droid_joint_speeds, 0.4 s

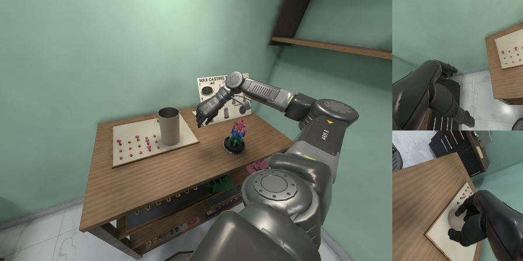R joints 65 100 -58 98 132 -72 -91, 376 -475 161, 30 -4 -95, 19 98 2, 17, tips 15 24 124, 15 70 126, 6 44 74, -10 40 66, -21 39 59. L joints 140 20 -67 88 97 -116 71, 367 50 510, 0 1 -100, -100 0 0, 96, tips 15 12 123, 21 -106 124, 4 -106 125, -13 -107 122, -28 -104 102. Torso joints 250. Head -49 37. Camera 96 -68 530, 48 -60 -64, -75 -66 6

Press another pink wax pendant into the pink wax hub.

[-0.19, -0.18, -0.01, 0.64, -0.80, 0.92, 0.92, 0.82, 0.000, 0.000, 0.000, 0.000, 0.000, 0.000, 0.000, 0.000, 0.000, 0.000, 0.000, 0.000, 0.000, 0.000, 0.000, 0.00, 0.00, 0.00, 0.00, 0.00, 0.00, 0.00, 0.00, 0.000, 0.000, 0.000, 0.000, 0.000, 0.000, 0.000, 0.000, 0.000, 0.000, 0.000, 0.000, 0.000, 0.000, 0.000, 0.000, 0.00, 0.00]
